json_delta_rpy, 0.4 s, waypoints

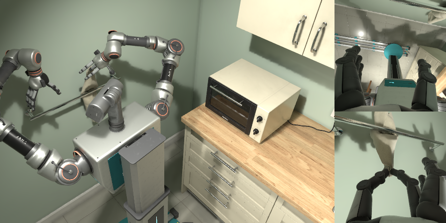R 540 -222 1282, 70 18 -69, -26 97 -1, 0, tips 0 -11 145, 23 77 145, 0 6 147, -23 77 145. L 471 112 1292, 0 0 -100, 0 -100 0, 126, tips 0 76 145, 23 -74 147, 0 -74 147, -23 -74 147. Base. Camera -737 520 2214, 51 -54 -66, -73 -69 0

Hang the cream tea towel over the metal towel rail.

{"right": {"position": {"x": -88.6, "y": 7.5, "z": -116.2}, "rotation": {"roll": -3.0, "pitch": 12.8, "yaw": 5.5}, "thumb": {"thumb_x": 0.0, "thumb_y": 25.2, "thumb_z": -14.4}, "index": {"index_x": 0.0, "index_y": 0.1, "index_z": -0.1}, "middle": {"middle_x": 0.0, "middle_y": -36.9, "middle_z": -25.7}, "ring": {"ring_x": 0.0, "ring_y": 0.1, "ring_z": -0.1}}, "left": {"position": {"x": 0.2, "y": -0.2, "z": 0.1}, "rotation": {"roll": 0.1, "pitch": 0.0, "yaw": 0.0}}, "base": {"forward": -0.1, "left": 0.0, "turn_left": 0.0}}
